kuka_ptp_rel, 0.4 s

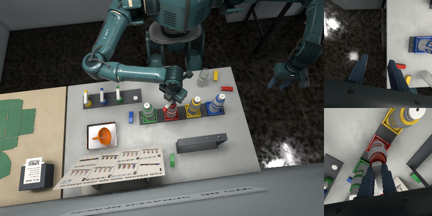R joints 83 31 -82 106 -95 96 -62, 424 -90 220, 0 0 -100, 70 72 0, 15. L joints 105 76 -102 109 -88 84 18, 434 375 254, 14 -4 -99, -26 -97 0, 40. Torso joints 436. Base. Camera 749 -167 1021, -34 3 -94, 13 99 -1

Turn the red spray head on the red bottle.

R: PTP_REL {A1 -0.36, A2 -0.05, A3 0.62, A4 0.09, A5 -0.26, A6 0.49, A7 16.72}
R: GRIP(0.0)
